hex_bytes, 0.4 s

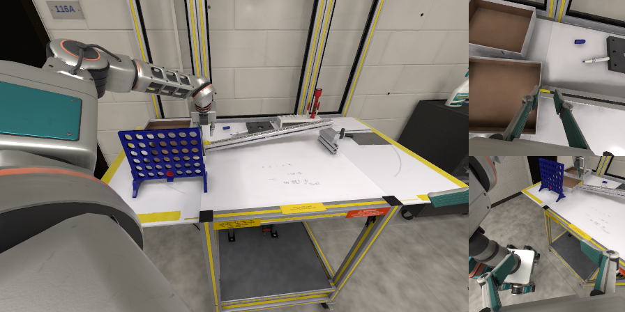R 311 253 162, -65 67 37, 43 -8 90, 144. L -133 393 802, -7 86 50, 100 3 9, 35. Camera 1410, 0 55 84, 100 0 0

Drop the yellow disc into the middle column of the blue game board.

8008008008008008000027F17FC84F800800800C0F
